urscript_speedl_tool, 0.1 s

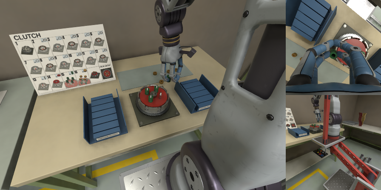R 132 365 418, 19 97 -14, -60 1 -80, 0, tips 18 -5 146, 18 7 146, -18 15 146, -18 -16 146. Base. Head -19 49. Camera 1374, 0 76 65, 100 0 0

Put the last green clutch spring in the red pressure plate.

speedl(in_tool([0.001, 0.185, 0.003, 0.04, 0.01, -0.44]), a=5)
rq_move(255)
set_thumb([0.000, 0.000, 0.000])
set_index([0.000, 0.000, 0.000])
set_middle([0.000, 0.000, 0.000])
set_ring([0.000, 0.000, 0.000])
set_base([0.000, 0.000, 0.00])
set_head([0.00, 0.00])
